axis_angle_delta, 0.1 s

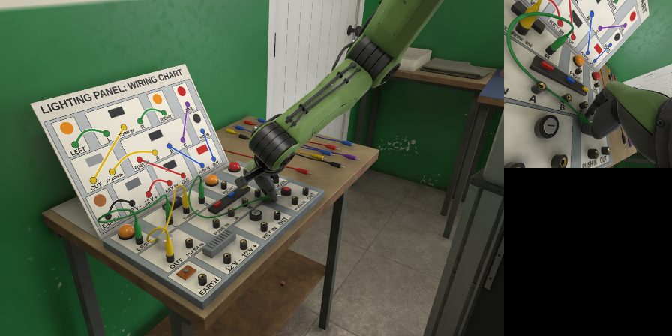R 168 -460 855, -38 7 -92, -25 -97 3, 1, tips 14 36 124, 16 59 126, 7 44 63, -10 43 56. Camera 703 93 1332, -58 -67 -47, -76 65 1

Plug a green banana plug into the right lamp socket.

position: 0.1 0.1 0.2; rotation: -0.88 0.06 0.46 0.1; gripper: 0.0; thumb: 0.2 0.9 -0.3; index: 0.1 -1.0 -0.3; middle: 0.0 0.0 0.0; ring: 0.0 -0.1 0.1
